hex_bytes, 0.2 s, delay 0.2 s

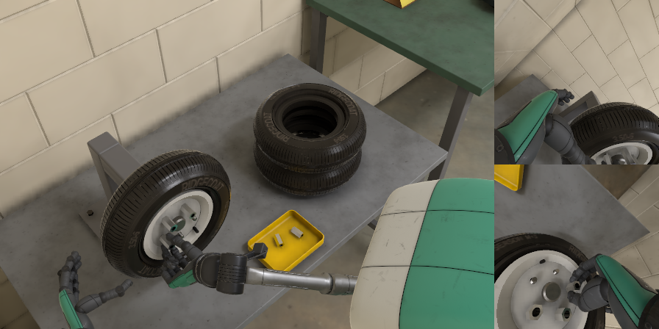R -199 951 643, -65 0 76, -23 95 -20, 14, tips 15 31 124, 24 60 126, 6 59 126, -10 40 66, -22 40 59. L -329 934 576, 48 1 88, 88 -1 -48, 96, tips 15 21 118, 21 -115 119, 4 -115 120, -13 -116 117, -28 -113 96. Base. Camera 1208, -3 74 67, 100 4 0

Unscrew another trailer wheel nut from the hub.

7F68027F77F57F026AFFF7FF81C7F38007F07F98007F17FB8008007E9800800800800800800800800800000800800800800800800800800800800800800800800800800800800
